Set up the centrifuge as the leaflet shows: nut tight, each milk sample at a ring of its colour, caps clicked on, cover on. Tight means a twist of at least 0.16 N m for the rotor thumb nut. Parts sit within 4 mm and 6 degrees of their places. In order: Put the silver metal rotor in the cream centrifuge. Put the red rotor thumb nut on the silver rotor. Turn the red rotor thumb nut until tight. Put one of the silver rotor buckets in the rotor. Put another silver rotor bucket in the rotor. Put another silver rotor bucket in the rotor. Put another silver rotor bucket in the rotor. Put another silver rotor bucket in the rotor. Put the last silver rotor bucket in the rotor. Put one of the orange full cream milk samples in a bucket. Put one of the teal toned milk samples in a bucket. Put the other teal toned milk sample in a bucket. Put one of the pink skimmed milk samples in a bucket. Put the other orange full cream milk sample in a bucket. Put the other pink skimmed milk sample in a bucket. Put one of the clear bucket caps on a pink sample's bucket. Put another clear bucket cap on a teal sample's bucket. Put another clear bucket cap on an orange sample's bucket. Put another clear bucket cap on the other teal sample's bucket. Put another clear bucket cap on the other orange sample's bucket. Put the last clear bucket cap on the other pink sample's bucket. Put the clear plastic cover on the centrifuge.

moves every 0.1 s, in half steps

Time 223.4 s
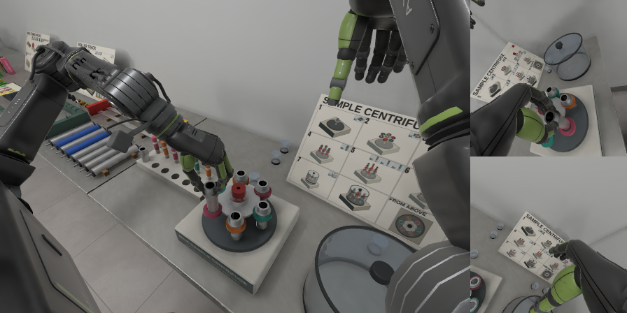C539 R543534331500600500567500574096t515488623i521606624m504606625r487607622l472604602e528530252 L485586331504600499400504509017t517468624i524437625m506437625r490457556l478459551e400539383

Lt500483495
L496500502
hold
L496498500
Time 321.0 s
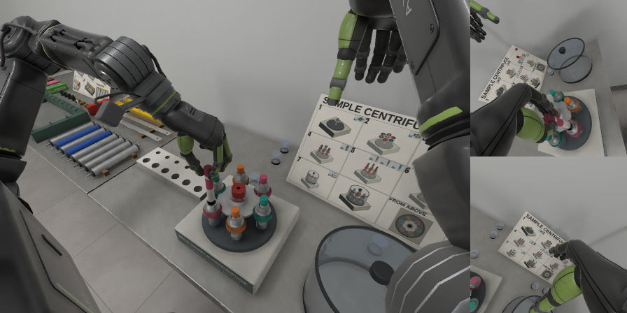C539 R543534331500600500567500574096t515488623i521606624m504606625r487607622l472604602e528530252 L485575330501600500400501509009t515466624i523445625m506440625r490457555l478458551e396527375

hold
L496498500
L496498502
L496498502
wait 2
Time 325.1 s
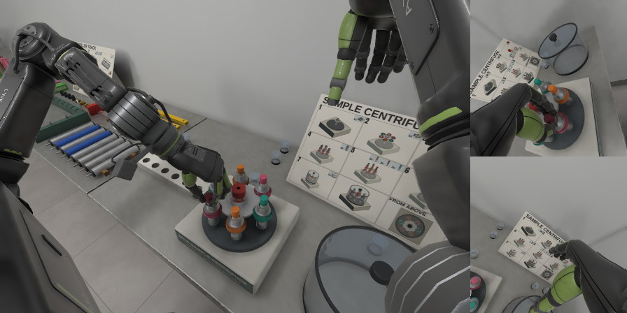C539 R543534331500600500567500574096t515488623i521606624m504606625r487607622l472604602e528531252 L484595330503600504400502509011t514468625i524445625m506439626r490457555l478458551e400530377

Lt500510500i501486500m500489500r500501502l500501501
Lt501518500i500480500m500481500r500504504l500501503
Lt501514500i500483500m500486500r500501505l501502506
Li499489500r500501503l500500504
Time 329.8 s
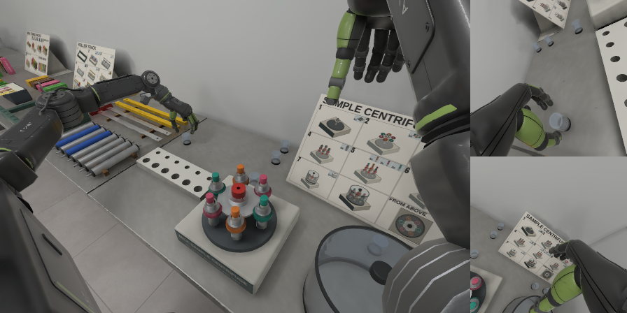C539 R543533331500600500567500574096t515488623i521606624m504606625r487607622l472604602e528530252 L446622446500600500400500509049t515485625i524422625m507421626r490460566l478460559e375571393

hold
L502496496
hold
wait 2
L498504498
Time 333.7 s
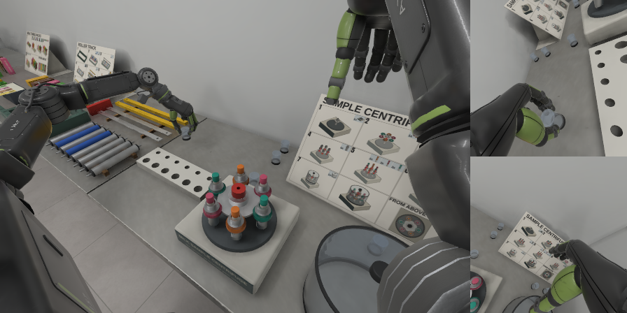C539 R543533331500600500567500574096t515488623i521606624m504606625r487607622l472604602e527531252 L450615432500600500400500509024t516474624i524436625m506435626r490460558l478459553e368567392

L525456414t501471490i498513496m499516493
L526454412t502468488i498514495m499518492e482472493
L526452410t502467488i498515495r499498499l500499499
L528452408
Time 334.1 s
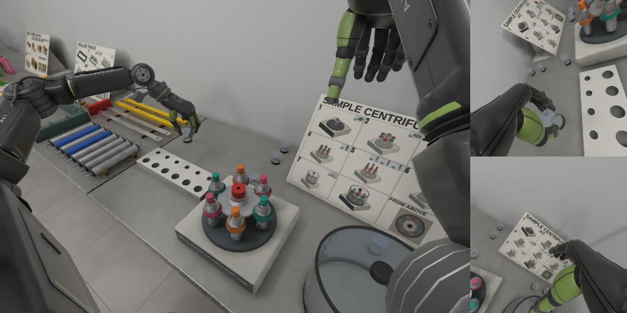C539 R543533331500600500567500574096t515488623i521606624m504606625r487607622l472604602e528530251 L456605413500600500400500509023t515474624i524437625m505435626r490458556l478458551e363561390

L528454406t503467487
L528450408e508468494
L526450410
L526450410
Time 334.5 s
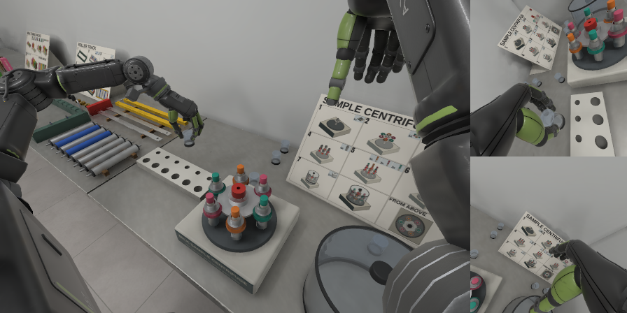C539 R543534331500600500567500574096t515488623i521606624m504606625r487607622l472604602e528531252 L462595394500600500400500509023t515473624i525437625m505435626r490457556l478458551e363555389

L528454410i497514495m500519491
L530456410e530460494
L530458406
L532462404
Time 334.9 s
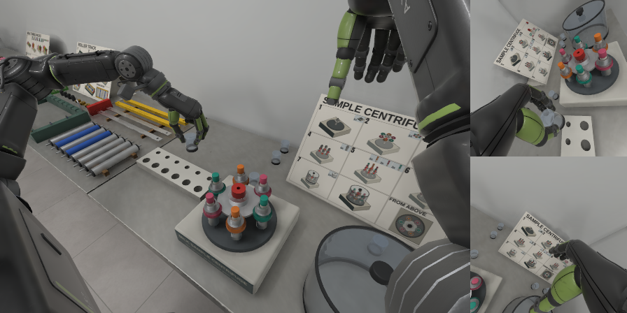C539 R543533331500600500567500574096t515488623i521606624m504606625r487607622l472604602e528530252 L469586374500600500400500509023t515473624i524436625m506435626r490457556l478458551e369547387

L532466402e545454485
L534470402
L536480404
L536488406e559456478
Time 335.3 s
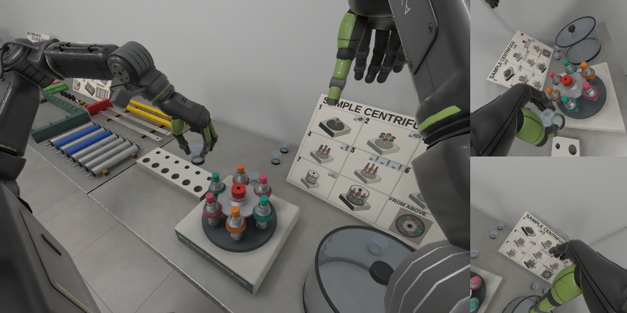C539 R543533331500600500567500574096t515488623i521606624m504606625r487607622l472604602e528530252 L476581354500600500400500509023t515473624i524436625m506435626r490457556l478458551e379538384

L536494412
L533496418
L529500424e554468471
L524500434t502468488
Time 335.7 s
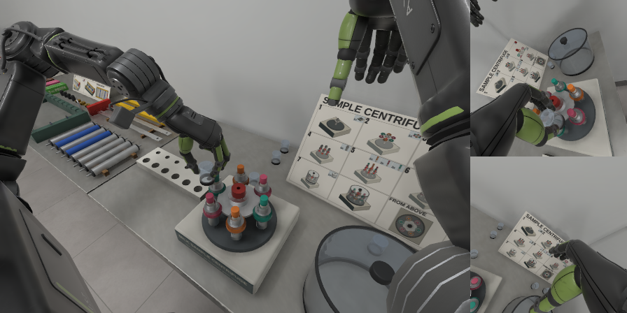C539 R543534331500600500567500574096t515488623i521606624m504606625r487607622l472604602e528530252 L484581337500600500400500509023t515473624i524436625m506435626r490457556l478458551e392529378

L519502445
L514506461
L505516482
L498522496
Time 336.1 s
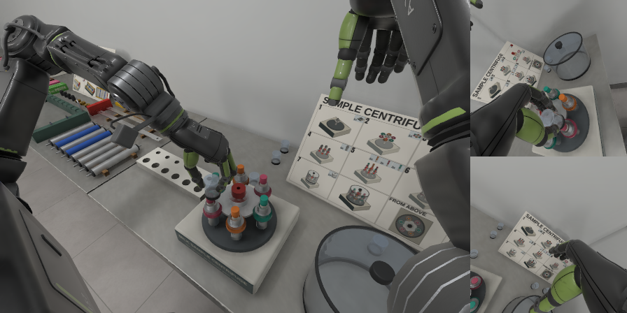C539 R543534331500600500567500574096t515488623i521606624m504606625r487607622l472604602e528530252 L486584330500600500400500509023t515473624i524437625m506435626r490457556l478458551e398527375

L496520500
L494518500
L494522500
L496526502e502502500
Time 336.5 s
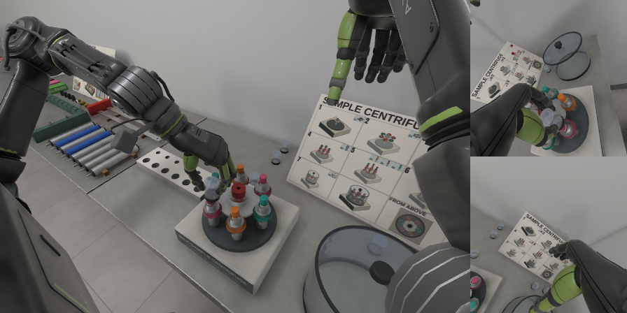C539 R543533331500600500567500574096t515488623i521606624m504606625r487607622l472604602e528530252 L486585330501600500400501509022t514473624i524436625m506434626r490457556l478458551e399527375

L496530504t504468487m500518492
L494528504
hold
L494524504
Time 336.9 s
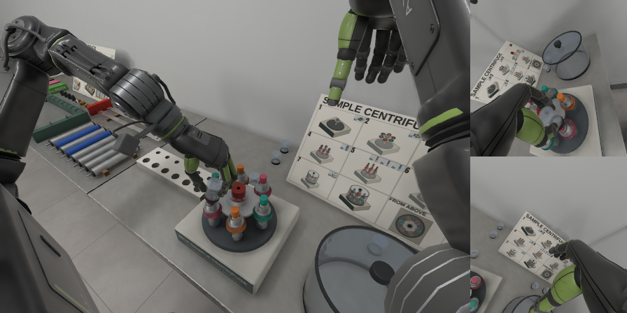C539 R543533331500600500567500574096t515488623i521606624m504606625r487607622l472604602e528531252 L487586330501600500400501509022t515470623i524434626m506432626r490457556l478458551e399527375

hold
hold
L496516502
L496510502
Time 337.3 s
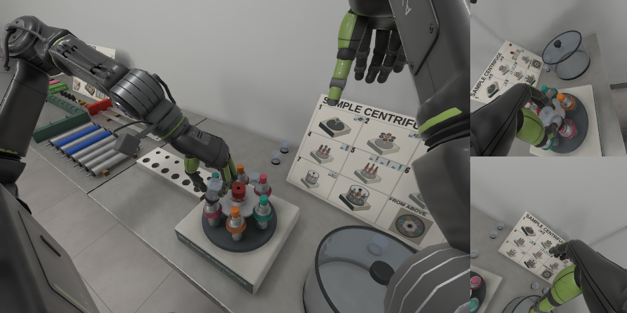C539 R543533331500600500567500574096t515488623i521606624m504606625r487607622l472604602e528531252 L487586330501600500400501509022t515470623i524434626m506432626r490457556l478458551e399527374

L498504500
L498498500
L498494500
L496488500
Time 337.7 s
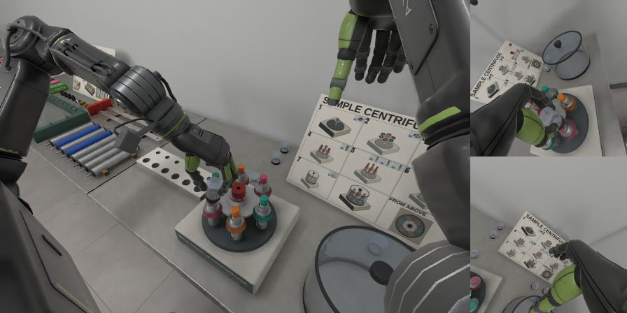C539 R543534331500600500567500574096t515488623i521606624m504606625r487607622l472604602e528531252 L487585330500600500400500509023t515471623i524434626m506432626r490457556l478458551e399527374

L496484500
L496482500
L496484500
L498486500
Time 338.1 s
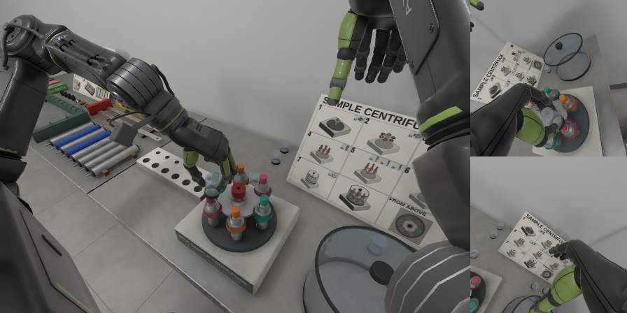C539 R543533331500600500567500574096t515488623i521606624m504606625r487607622l472604602e528530252 L487582330500600500400500509023t515471623i524435625m506433626r490457556l478458551e398526374

L498490500
hold
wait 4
L496500500
hold
